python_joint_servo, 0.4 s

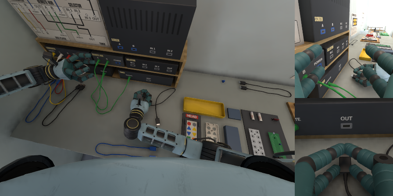R joints 14 4 -72 92 124 85 -4, 454 19 829, 92 -19 -33, -21 -98 -1, 0, tips 19 -4 129, 19 6 130, -19 15 130, -19 -13 130. L joints 77 69 -109 80 -164 -76 -34, 484 243 1005, 15 -98 9, -99 -15 1, 59, tips 19 38 131, 19 -38 131, -19 -38 131, -19 38 131. Torso joints 692. Base. Head 0 60. Camera 119 2 1375, 49 0 -87, 0 -100 0
right.servo_j([0.252, 0.066, -1.256, 1.598, 2.169, 1.481, -0.069])
right.gripper.move(0.000)
right.move_thumb(0.019, -0.004, 0.129)
right.move_index(0.019, 0.006, 0.130)
right.move_middle(-0.019, 0.015, 0.130)
right.move_ring(-0.019, -0.013, 0.130)
left.servo_j([1.347, 1.201, -1.903, 1.391, -2.858, -1.322, -0.593])
left.gripper.move(0.059)
left.move_thumb(0.019, 0.038, 0.131)
left.move_index(0.019, -0.038, 0.131)
left.move_middle(-0.019, -0.038, 0.131)
left.move_ring(-0.019, 0.038, 0.131)
torso.move(0.692)
base.move(0.000, 0.000, 0.000)
head.move(0.001, 1.052)

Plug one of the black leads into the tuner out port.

right.servo_j([0.251, 0.066, -1.256, 1.591, 2.167, 1.478, -0.062])
right.move_thumb(0.019, -0.008, 0.129)
right.move_index(0.019, 0.004, 0.127)
right.move_middle(-0.019, 0.007, 0.127)
right.move_ring(-0.019, -0.006, 0.127)
left.gripper.move(0.060)
left.move_thumb(0.019, 0.037, 0.131)
left.move_ring(-0.019, 0.037, 0.131)
